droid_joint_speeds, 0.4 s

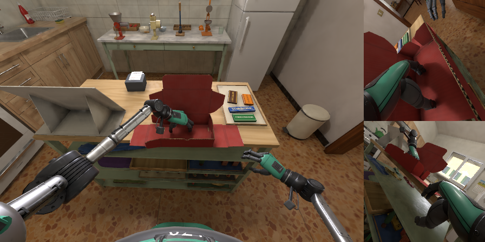R joints -12 28 8 76 122 -57 -109, 406 -293 786, 48 47 -74, 53 52 67, 55, tips 15 11 125, 24 81 126, 6 82 125, -10 40 66, -21 39 60. L joints 42 16 -44 67 63 -60 -61, 548 28 837, 18 1 -98, -16 99 -2, 81, tips 15 1 125, 24 -95 125, 7 -94 125, -10 -41 66, -22 -39 60. Torso joints 338. Base. Head 2 45. Camera 96 3 1394, 68 3 -73, 4 -100 0

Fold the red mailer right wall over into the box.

[0.29, -0.13, -0.08, -0.32, -0.03, -0.03, -0.12, 0.43, 0.000, 0.000, 0.000, 0.000, 0.000, 0.000, 0.000, 0.000, 0.000, 0.000, 0.000, 0.000, 0.000, 0.000, 0.000, 0.00, 0.00, 0.00, 0.00, 0.00, 0.00, 0.00, 0.31, 0.000, 0.000, 0.000, 0.002, 0.003, 0.001, 0.000, 0.000, 0.000, 0.000, 0.000, 0.000, 0.000, 0.000, 0.000, 0.000, 0.000, 0.000, 0.000, 0.00, 0.00]
